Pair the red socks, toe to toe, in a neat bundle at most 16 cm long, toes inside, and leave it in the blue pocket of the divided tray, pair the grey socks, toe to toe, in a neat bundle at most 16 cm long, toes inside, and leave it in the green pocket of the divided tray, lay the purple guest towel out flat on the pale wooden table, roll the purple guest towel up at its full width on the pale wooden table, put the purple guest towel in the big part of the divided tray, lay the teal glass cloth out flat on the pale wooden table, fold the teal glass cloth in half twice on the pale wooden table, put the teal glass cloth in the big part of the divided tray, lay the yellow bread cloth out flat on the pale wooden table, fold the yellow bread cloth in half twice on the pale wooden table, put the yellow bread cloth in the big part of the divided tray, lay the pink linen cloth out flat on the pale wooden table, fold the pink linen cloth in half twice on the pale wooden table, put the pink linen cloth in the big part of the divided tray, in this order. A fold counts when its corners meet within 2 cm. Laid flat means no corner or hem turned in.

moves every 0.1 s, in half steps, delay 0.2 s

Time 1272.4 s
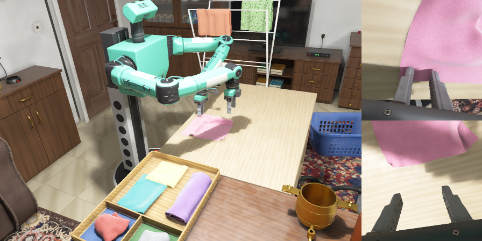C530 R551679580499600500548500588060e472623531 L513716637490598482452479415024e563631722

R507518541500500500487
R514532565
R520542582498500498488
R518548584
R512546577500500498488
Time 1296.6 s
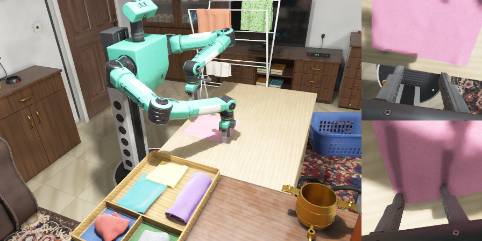C530 R543716566500600500548500588054e462643525 L503684614500600500452500412054e560610686

R498506500
R500508500
hold
hold
hold
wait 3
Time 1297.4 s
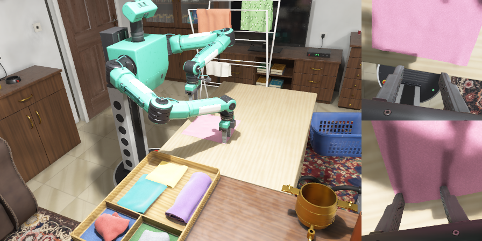C530 R544717566500600500548500588054e462643525 L503684615500600500452500412054e560610686

hold
R498506500
R498506500500500500500
hold
R498508500
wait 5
R498506500
hold
hold
R498500502 L498504500
R498492502 L496508501
R498478502 L496516501
R499464506 L495522503
R506460517 L495530503
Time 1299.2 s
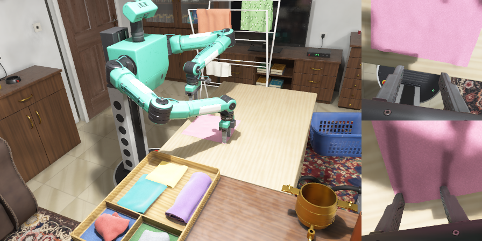C530 R543715566500600500548500587054e462642525 L503686614500600500452500412054e560611685

R513464530 L494534501
R522466546 L496538501
R529468559 L498540502
R530476565 L499542504
R527486562 L499540504
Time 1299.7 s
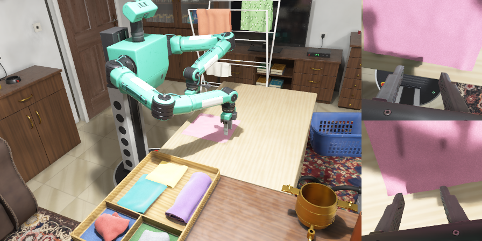C530 R548706575500600500548500588054e468638529 L502695614500600500452500412054e560617683

R523492548 L495534503
R518494535 L495526503
R510496518 L497516503e500506498
R502498508
L498498500
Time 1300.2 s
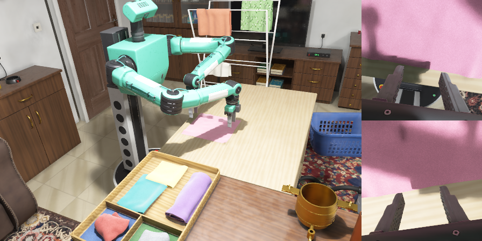C530 R554704586500600500548500588054e476638536 L502703615500600500452500412054e560622682

hold
R498502500 L498502500
R498516500 L496520501
R498534502 L494540501
R499544504498498500500 L494550499
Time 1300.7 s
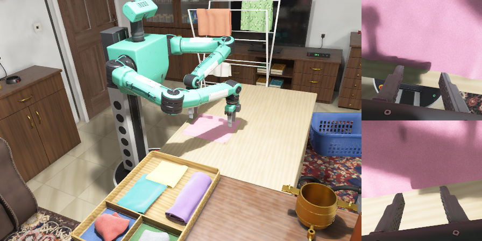C530 R554705586500600500548500588054e475639536 L502705615500600500452500412054e560623682

R497542505 L494548499
R497526505 L496530501
L496510501
hold
hold
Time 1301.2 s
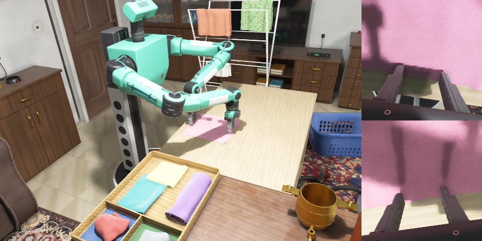C530 R554714587499600499548501588054e476643538 L501714615500600500452500412054e559629680

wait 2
R498500500 L500500500
R498502502 L500502500
R500506502 L500504502
R502508502502500500500 L500508502
R500508502 L500510502
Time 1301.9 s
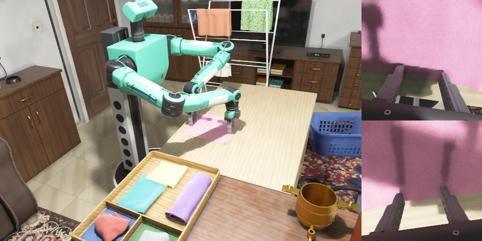C530 R554714587500600499548501588054e476643538 L501715615500600500452500412054e559630680

R498510502 L500508500500500498500
R498510502500502498500 L500506500
L500504502
R498498500500500500500 L498498500
hold
